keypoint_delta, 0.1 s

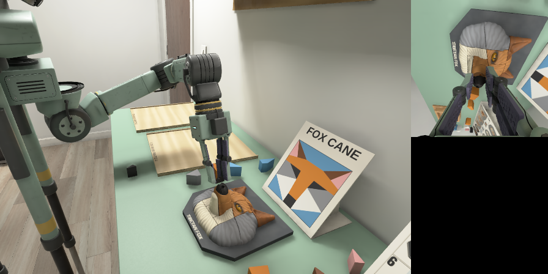R 35 327 454, 16 94 -30, 86 2 51, 22. Base. Camera 1311, 1 45 89, 100 -2 0

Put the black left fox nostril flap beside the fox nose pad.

R500506500504500502496500498 B500500500
